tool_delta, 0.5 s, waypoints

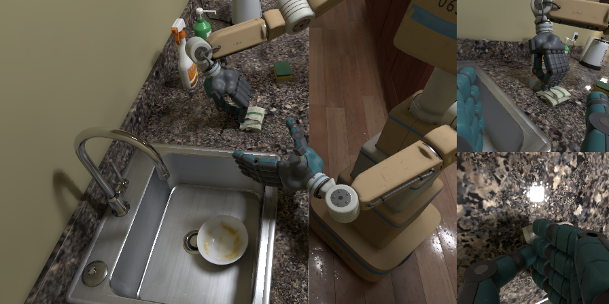R -19 742 812, 43 90 -7, 89 -43 -15, 0, tips 0 -8 177, 43 10 182, 14 10 183, -14 10 182, -43 10 182. L 63 660 567, -57 11 81, 78 -23 58, 156, tips 0 97 180, 43 -93 183, 14 -93 183, -14 -93 183, -43 -93 183. Camera 1650, -6 77 64, 100 8 0

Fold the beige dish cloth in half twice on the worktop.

R500503495t500512495i500493497m500493497r500493497l500493497 L500500500
